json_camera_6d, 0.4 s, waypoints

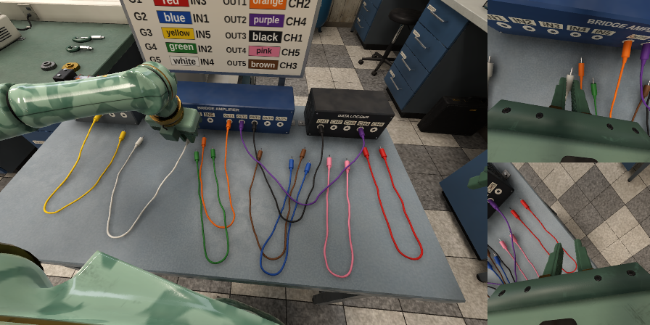R 428 42 366, 18 33 93, 85 43 -32, 23. L -151 -69 570, 7 30 95, 98 17 -13, 11. Base. Head 19 53. Camera 472, 0 -60 -80
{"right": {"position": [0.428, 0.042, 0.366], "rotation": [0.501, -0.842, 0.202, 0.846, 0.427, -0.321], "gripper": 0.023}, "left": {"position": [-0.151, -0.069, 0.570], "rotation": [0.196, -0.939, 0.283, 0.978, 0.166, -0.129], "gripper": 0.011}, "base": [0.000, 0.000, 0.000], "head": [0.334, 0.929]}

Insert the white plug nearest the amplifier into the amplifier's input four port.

{"right": {"position": [0.428, 0.042, 0.366], "rotation": [0.501, -0.842, 0.202, 0.846, 0.427, -0.320], "gripper": 0.023}, "left": {"position": [-0.142, -0.097, 0.595], "rotation": [0.083, -0.953, 0.292, 0.996, 0.069, -0.057], "gripper": 0.000}, "base": [0.000, 0.000, 0.000], "head": [0.333, 0.929]}
